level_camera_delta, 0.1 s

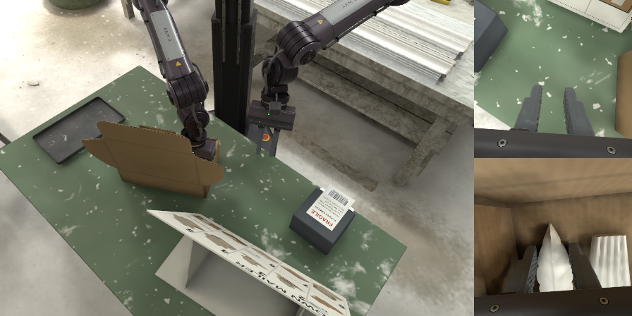R -101 852 570, -4 98 -18, -98 0 22, 35. L 92 719 558, -10 90 -43, -98 0 21, 24. Base. Camera 1690, 2 80 59, 100 -3 0

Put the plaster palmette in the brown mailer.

R499501500500500500511 L500500500500500500500
